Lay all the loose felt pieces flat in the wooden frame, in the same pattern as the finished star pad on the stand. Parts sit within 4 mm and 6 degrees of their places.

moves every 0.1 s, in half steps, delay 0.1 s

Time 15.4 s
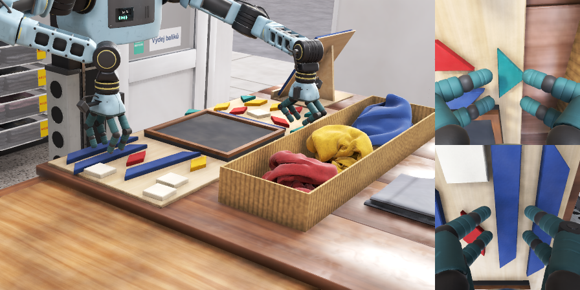C520 R439638623500600499419500559040t519472631i519528631m481528631r481472631e366559620 L570642695501600500578500437029t519522609i519477609m481477609r481523609e529578760

R499526502
R499514502
hold
hold
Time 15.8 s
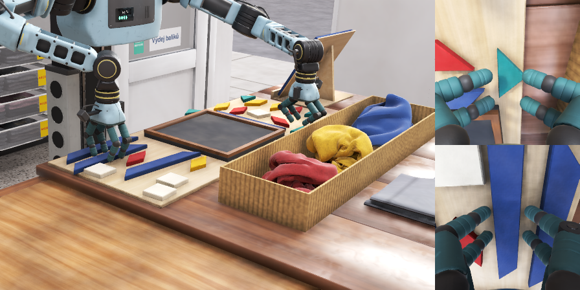C520 R439643623500600500419500559040t519472631i519528631m481528631r481472631e367561619 L570642695501600500578500437029t519522609i519477609m481477609r481523609e529578760

hold
Rt500504501i500494500m500494500r500506500
hold
Rt500505500
Rt500506500i500494500m500494500r500506500
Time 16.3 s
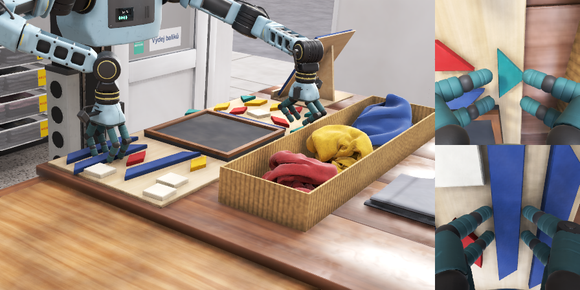C520 R439644623500600499419500559034t519475631i519525631m481525631r481475631e368561619 L570642695501600500578500437029t519522609i519477609m481477609r481523609e529578760

Rt500503499i500496499m500496499r500504499
Rt500507498i500489497m500489497r500511497
Rt500510496i500483494m500483494r500516494
Rt500511496i500482494m500482494r500517494
R499498502
